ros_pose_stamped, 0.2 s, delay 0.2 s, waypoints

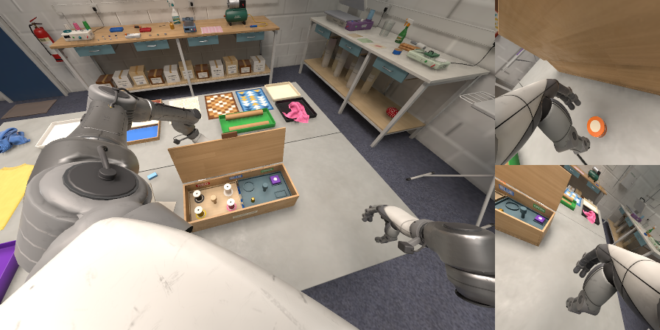R 476 -249 250, -7 -3 -100, 87 48 -7, 51, tips 13 17 134, 25 85 135, 6 85 135, -11 43 71. L 528 532 108, -1 7 -100, -25 97 7, 67, tips 12 -9 134, 26 -93 136, 7 -93 135, -11 -44 72. Base. Head 30 53. Camera 121 38 827, 52 30 -80, 50 -87 0
right_pose: {position: {x: 0.4759, y: -0.2490, z: 0.2498}, orientation: {x: -0.508, y: -0.861, z: 0.030, w: 0.021}}
right_gripper: {position: 0.0512}
right_thumb: {thumb_x: 0.0131, thumb_y: 0.0174, thumb_z: 0.1338}
right_index: {index_x: 0.0253, index_y: 0.0847, index_z: 0.1351}
right_middle: {middle_x: 0.0065, middle_y: 0.0849, middle_z: 0.1353}
right_ring: {ring_x: -0.0106, ring_y: 0.0431, ring_z: 0.0711}
left_pose: {position: {x: 0.5283, y: 0.5324, z: 0.1077}, orientation: {x: 0.126, y: -0.991, z: -0.035, w: 0.002}}
left_gripper: {position: 0.0672}
left_thumb: {thumb_x: 0.0118, thumb_y: -0.0092, thumb_z: 0.1339}
left_index: {index_x: 0.0257, index_y: -0.0927, index_z: 0.1356}
left_middle: {middle_x: 0.0066, middle_y: -0.0927, middle_z: 0.1355}
left_ring: {ring_x: -0.0111, ring_y: -0.0435, ring_z: 0.0717}
base: {forward: 0.0000, left: 0.0000, turn_left: 0.000}
head: {pan: 0.518, tilt: 0.919}

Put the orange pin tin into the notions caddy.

right_pose: {position: {x: 0.4760, y: -0.2481, z: 0.2499}, orientation: {x: -0.503, y: -0.863, z: 0.032, w: 0.021}}
right_gripper: {position: 0.0502}
right_thumb: {thumb_x: 0.0130, thumb_y: 0.0175, thumb_z: 0.1338}
right_index: {index_x: 0.0262, index_y: 0.0841, index_z: 0.1351}
right_ring: {ring_x: -0.0106, ring_y: 0.0435, ring_z: 0.0698}
left_pose: {position: {x: 0.5273, y: 0.5326, z: 0.0892}, orientation: {x: 0.126, y: -0.991, z: -0.035, w: 0.003}}
left_gripper: {position: 0.0680}
left_thumb: {thumb_x: 0.0117, thumb_y: -0.0107, thumb_z: 0.1338}
left_index: {index_x: 0.0257, index_y: -0.0921, index_z: 0.1356}
left_middle: {middle_x: 0.0067, middle_y: -0.0939, middle_z: 0.1354}
left_ring: {ring_x: -0.0111, ring_y: -0.0435, ring_z: 0.0718}
base: {forward: 0.0000, left: 0.0004, turn_left: -0.001}
head: {pan: 0.510, tilt: 0.919}
